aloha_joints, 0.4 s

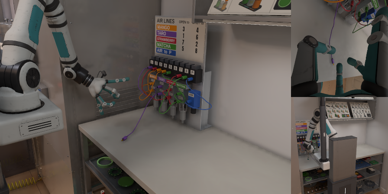R joints -40 24 135 -91 49 -119, 506 131 173, 68 -42 -60, -50 -87 4, 42, tips 0 -29 133, 110 -35 132, 17 23 133, -17 23 133, -112 -36 130. Torso joints 764. Base. Camera -90 -938 594, 55 77 -32, 81 -59 0
[-0.704, 0.416, 2.358, -1.594, 0.862, -2.080, 0.26, 0.000, -0.029, 0.133, 0.110, -0.035, 0.132, 0.017, 0.023, 0.133, -0.017, 0.023, 0.133, -0.112, -0.036, 0.130, 0.764, 0.000, 0.000, 0.000]

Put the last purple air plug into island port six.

[-0.618, 0.353, 2.309, -1.123, 0.750, -2.131, 0.20, 0.000, -0.027, 0.133, 0.113, -0.036, 0.129, 0.013, 0.018, 0.132, -0.013, 0.018, 0.133, -0.113, -0.037, 0.129, 0.764, 0.000, 0.000, 0.000]
